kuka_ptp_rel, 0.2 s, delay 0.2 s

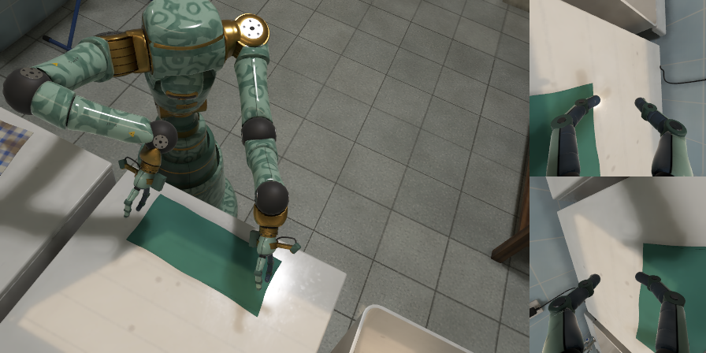R joints 131 44 -119 120 73 -94 -62, 433 -203 113, 44 -47 -77, -53 55 -64, 35, tips 0 -23 96, 0 23 96. L joints 77 -9 -11 51 10 -71 151, 658 11 113, 70 -25 -67, 41 -63 66, 34, tips 0 23 96, 0 -23 97. Torso joints 283. Camera 909 -210 974, -47 30 -83, 33 93 15

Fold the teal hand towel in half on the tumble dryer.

R: PTP_REL {A1 1.43, A2 -2.48, A3 2.75, A4 1.91, A5 4.27, A6 -2.46, A7 3.43}
L: PTP_REL {A1 -0.69, A2 1.87, A3 0.82, A4 6.04, A5 0.77, A6 -7.08, A7 -0.58}
L: GRIP(34.2)
